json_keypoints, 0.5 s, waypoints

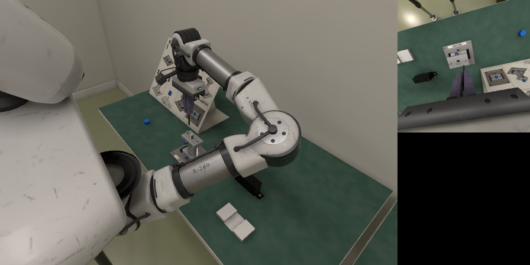R 556 215 215, 0 0 -100, -9 100 0, 4. Base. Camera 231 -327 669, 42 62 -66, 83 -55 1
{"arm": {"points": [555.5, 215.5, 335.0, 556.6, 203.0, 215.0, 554.5, 227.4, 215.0]}, "base": [0.0, 0.0, 0.000]}

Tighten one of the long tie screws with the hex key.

{"arm": {"points": [552.3, 223.3, 312.7, 553.5, 213.4, 192.7, 551.7, 233.8, 192.7]}, "base": [-0.2, 0.2, 0.000]}
